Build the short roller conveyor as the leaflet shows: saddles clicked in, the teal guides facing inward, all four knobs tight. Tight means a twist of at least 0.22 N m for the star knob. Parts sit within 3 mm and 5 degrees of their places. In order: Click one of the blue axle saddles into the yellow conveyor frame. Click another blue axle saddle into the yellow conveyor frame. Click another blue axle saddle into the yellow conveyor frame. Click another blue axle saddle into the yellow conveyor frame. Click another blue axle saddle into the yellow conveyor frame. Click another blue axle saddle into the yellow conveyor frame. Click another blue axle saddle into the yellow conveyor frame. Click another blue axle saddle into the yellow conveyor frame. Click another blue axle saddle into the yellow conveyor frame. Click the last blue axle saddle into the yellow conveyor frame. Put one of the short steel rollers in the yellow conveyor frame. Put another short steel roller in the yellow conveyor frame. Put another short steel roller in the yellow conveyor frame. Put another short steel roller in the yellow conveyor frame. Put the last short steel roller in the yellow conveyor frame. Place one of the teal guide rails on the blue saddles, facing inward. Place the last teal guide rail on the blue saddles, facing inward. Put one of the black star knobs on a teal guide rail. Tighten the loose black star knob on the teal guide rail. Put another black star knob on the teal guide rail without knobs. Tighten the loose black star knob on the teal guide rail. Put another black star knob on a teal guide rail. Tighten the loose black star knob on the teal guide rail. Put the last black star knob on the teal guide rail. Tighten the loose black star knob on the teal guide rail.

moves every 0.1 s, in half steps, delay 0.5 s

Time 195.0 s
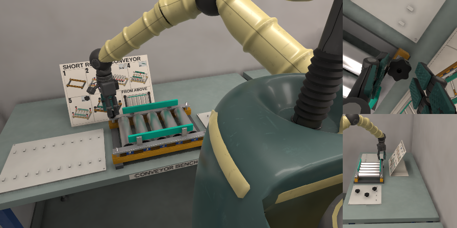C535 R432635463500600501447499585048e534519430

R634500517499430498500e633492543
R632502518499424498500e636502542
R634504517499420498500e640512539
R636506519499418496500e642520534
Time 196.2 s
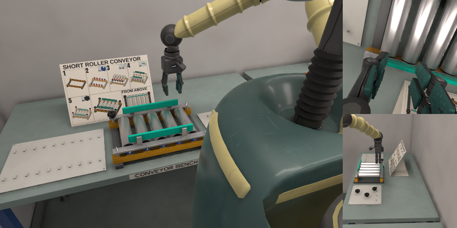C535 R507621476499600501410500457048e618513449

R607564514499436496500e591562488
R582596509501442497500e562568501
R547610506501452497500e529562515
R521604505499464498500e504550522
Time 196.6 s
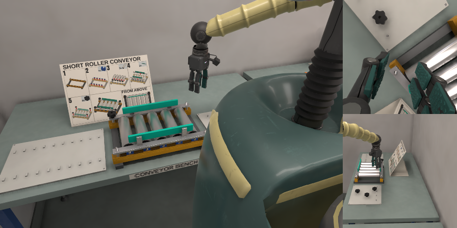C535 R536620480499600501450500413048e648523446

R507582502499480498500e492536520
R501554497e492522513
R499524496
hold
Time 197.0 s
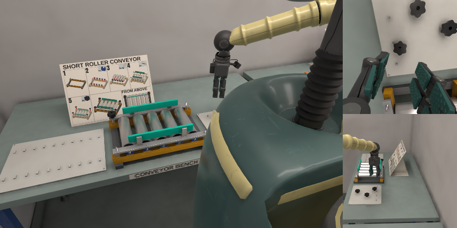C535 R557636484499600500494500400048e663537446

R499500498
hold
R500502500
R497512499
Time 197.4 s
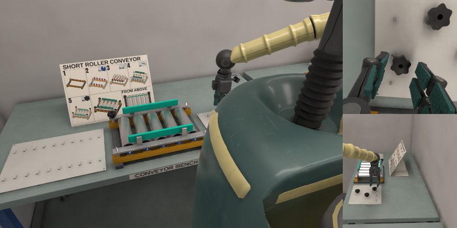C535 R559651484500600500507500400048e661542449

R497524497500498500500
R499530496
R499528498
R500520500
R500512500501500502460
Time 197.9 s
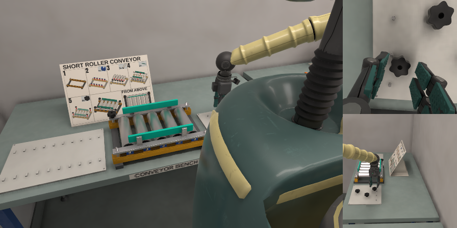C535 R559652484500600500506500400048e661543450

R499506498501500502460
R499502498500500500460
R498500501500500500490
R498496501500500500490
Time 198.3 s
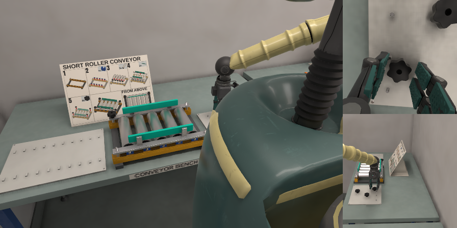C535 R558658483500600500507500400048e659545451

R499474498500500500490e508494493
R499446498500498500500e514484486
R497412497500486500500e518472479
R492388495499472498500e516458473
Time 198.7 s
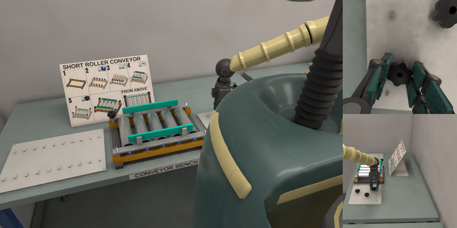C535 R558659483500600500507500400036e660545451

R481376483499458498500e508454474
R467376474499450498500e497454480
R441394462499442498500e475460496
R418420449500436500500e450464509
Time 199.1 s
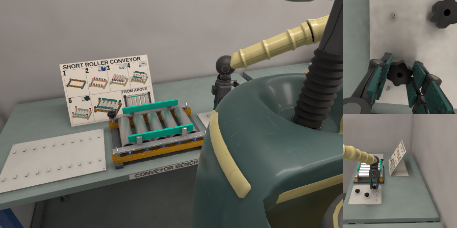C535 R558652483500600500509500400036e663542448

R399454439500430500500e430472523
R392482431499426498500e417484534
R389500428498422501500e407494538
R389504428498420501500e403498537
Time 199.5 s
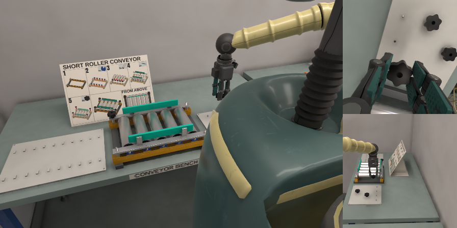C535 R553626479500600501541501409036e662532445

R389504429498420501500e400502536
R389504429498418501500e397506533
R388502432499418503500e394512530
R388500430499418503500e390514525
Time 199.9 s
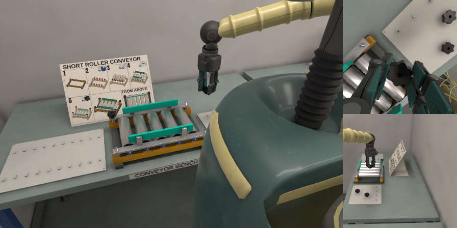C535 R532617465501600501582500442036e644528450

R387500428501418502500e384516521
R386502426501422502500e380518516
R387500428498426501500e380518509
R388498430498428501500e380520503
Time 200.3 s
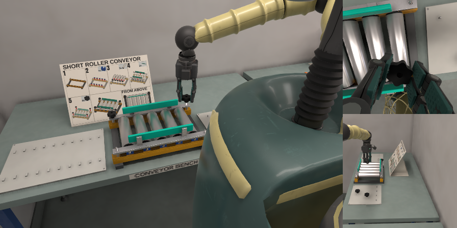C535 R509618449501600500600499500036e621528457

R389498429501432502500e382522496
R391502427501438502500e381522490
R391514429499444503500e380528486
R396532436499452503500e383536483
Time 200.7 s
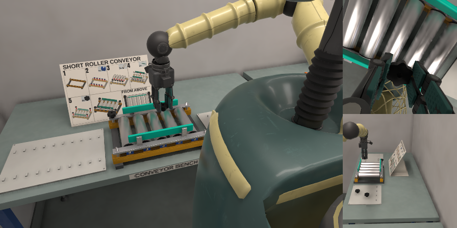C535 R485618434501600501583499556036e595531460

R424564453501466502500e409546488
R457588471501480502500e440552498
R483580487e470544505
R495556498501498502500e487530505
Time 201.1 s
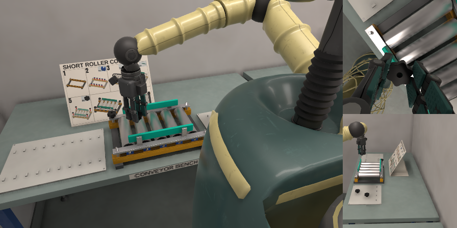C535 R461618418501600500546499589036e568536457

R500528500
R500508500500500500500
hold
hold
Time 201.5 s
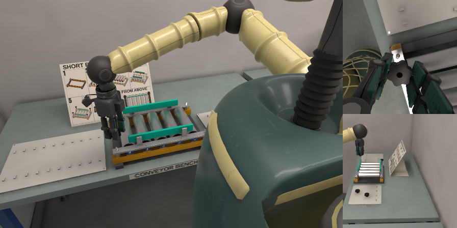C535 R447632408500600500525500597036e553546455

hold
R499504498
R501510497
R499514498
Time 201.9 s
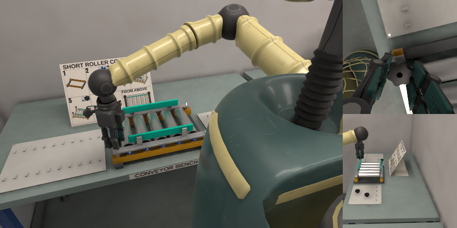C535 R447637408500600500525500597036e553548456

R500514500
hold
R500502500
hold
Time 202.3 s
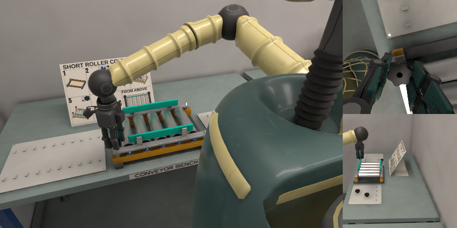C535 R447638408500600500525500597036e552548456

hold
R500504500
R500510500
R500510500
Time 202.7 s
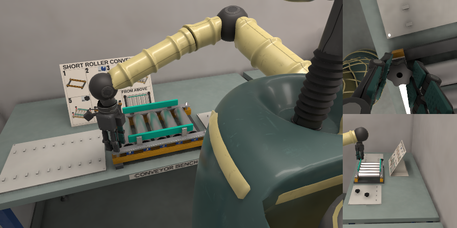C535 R447640408500600500525500597036e552549456

R500508500500506500500
R500508500500540500500e499494498
R500508500500576500500e498484494
R500508500500594500500e494476489
R501508502500602500500e493474488
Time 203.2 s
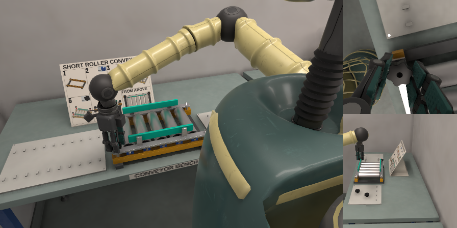C535 R447642408500600500525500597036e552549456

R501508502500604500500e495466485
R500508500500606500500e491464482
R500506500500606500500e491464480
R501506502500608500500
